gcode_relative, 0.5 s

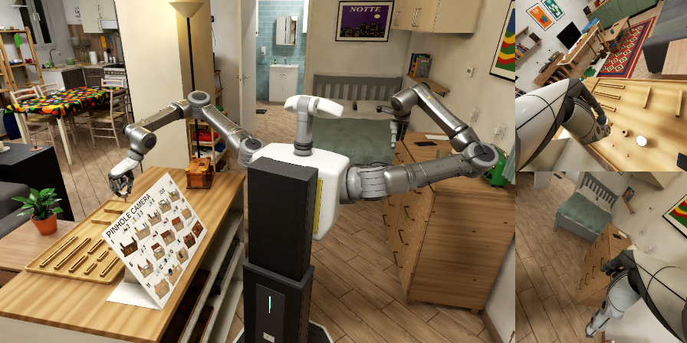R 545 -237 328, 0 0 -100, 100 0 0, 104, tips 9 -10 133, 25 112 135, 7 113 135, -11 113 131. L -214 646 191, 0 0 -100, 94 -35 0, 10, tips 15 -32 134, 16 -68 135, 7 -48 68, -11 -46 60. Base. Camera -930 -368 808, 79 44 -42, 49 -87 0

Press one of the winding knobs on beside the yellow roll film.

T1 G91 G1 X1.0 Y-0.1 Z-0.5
T2 G91 G1 X116.3 Y5.0 Z0.2 A-0.1 B-0.3 C10.1 S0.0
T2 M100 (thumb) -1.0 0.9 0.0
